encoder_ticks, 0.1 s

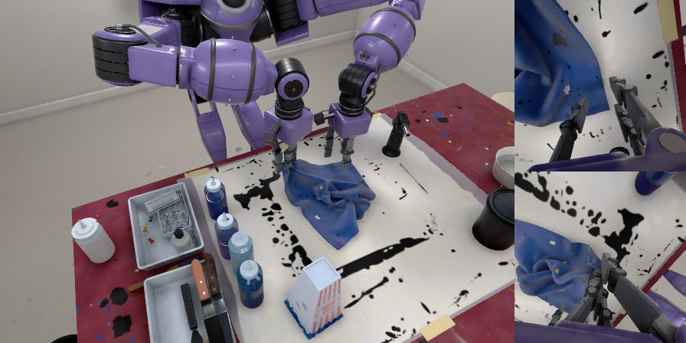R joints 135 60 -94 108 -76 77 144, 554 -37 102, 0 0 -100, -95 -32 0, 0. L joints 140 73 -114 115 102 -64 145, 545 149 44, 0 0 -100, -99 15 0, 47. Torso joints 331. Camera 1089 -333 708, -64 26 -72, 40 92 -3
3581,2734,974,3274,1186,2927,3692,0,3639,2874,749,3352,3209,1316,3696,47,331

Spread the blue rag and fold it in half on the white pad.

3581,2734,974,3274,1187,2927,3692,0,3627,2865,732,3360,3183,1346,3748,47,331
